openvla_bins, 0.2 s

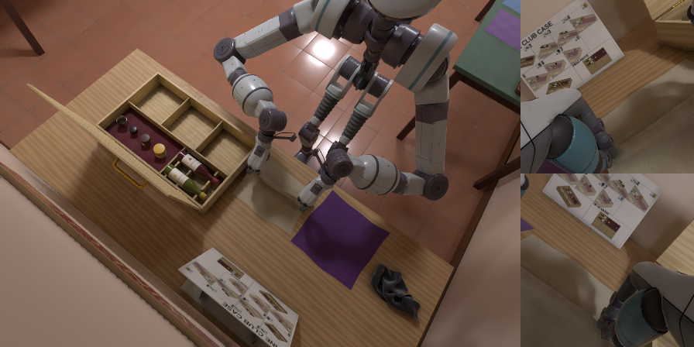R -12 -13 1443, -8 40 91, -52 76 -39, 0, tips 19 53 152, 30 60 154, 5 54 151. L 181 119 1401, -9 40 91, 63 -69 37, 0, tips 16 -52 152, 30 -57 153, 7 -62 154. Base. Camera 2197, 8 -40 -91

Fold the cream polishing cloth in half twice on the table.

129 127 126 128 128 128 0 128 128 128 128 128 128 128 128 128 128 127 126 128 128 128 0 128 128 128 128 128 128 128 128 128 128 128 128
